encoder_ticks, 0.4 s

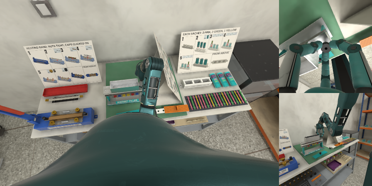R joints 17 20 107 27 -97 142, 504 -88 171, 0 -4 -100, -86 -50 2, 18, tips 0 -17 152, 16 9 152, -15 8 152. Torso joints 748. Base. Head -7 62. Camera 94 -8 823, 47 -6 -88, -12 -99 0
2247,2277,3265,2353,948,3665,18,0,-17,152,16,9,152,-15,8,152,748,0,0,2048,1969,2753

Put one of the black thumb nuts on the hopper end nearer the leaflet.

2250,2275,3264,2355,949,3662,3,1,-6,147,0,-3,143,-1,5,146,748,0,0,2048,1969,2753
